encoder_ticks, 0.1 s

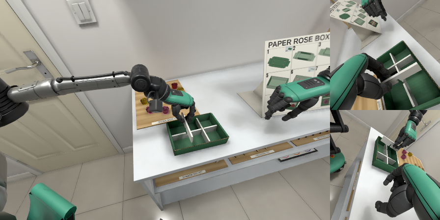R joints 99 43 -80 66 129 -89 -84, 573 -176 876, -5 13 -99, -31 94 14, 25, tips 14 19 125, 15 75 125, 7 43 74, -10 40 66, -22 40 59. L joints 114 66 -101 123 90 -44 3, 485 113 863, 3 -7 -100, -58 81 -8, 2, tips 16 -39 124, 24 -55 125, 6 -56 125, -10 -42 60, -21 -40 54. Torso joints 149. Base. Head 23 29. Camera 193 36 1193, 65 34 -67, 38 -92 -10
3173,2532,1134,2802,3512,1034,1096,25,14,19,125,15,75,125,7,43,74,-10,40,66,-22,40,59,3340,2802,900,3450,3074,1542,2083,2,16,-39,124,24,-55,125,6,-56,125,-10,-42,60,-21,-40,54,149,0,0,2048,2311,2381

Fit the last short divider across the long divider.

3173,2532,1134,2802,3512,1034,1096,25,15,19,125,15,75,125,6,43,74,-10,41,66,-22,40,59,3336,2800,895,3454,3051,1549,2101,0,16,-42,123,23,-52,124,6,-55,125,-10,-42,59,-21,-40,54,149,0,0,2048,2310,2381
